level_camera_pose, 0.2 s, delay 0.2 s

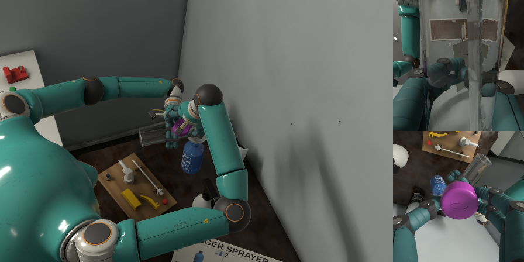R 96 1223 857, -21 95 25, -82 -31 48, 41, tips 0 -29 145, 12 29 146, -12 28 146. L 76 1370 887, 0 3 -100, 9 100 3, 0, tips 0 4 141, 12 0 143, -12 1 143. Base. Camera 2300, 9 82 57, 99 -11 0
R524806464479595525418469548041t500500500i500500500m500500500 L519842472500503400509600503000t500500500i500500500m500500500 B500500500

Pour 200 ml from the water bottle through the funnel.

R524806464479595525418470548026t500531488i500475492m500475492 Lt500480487i500514493m500514492
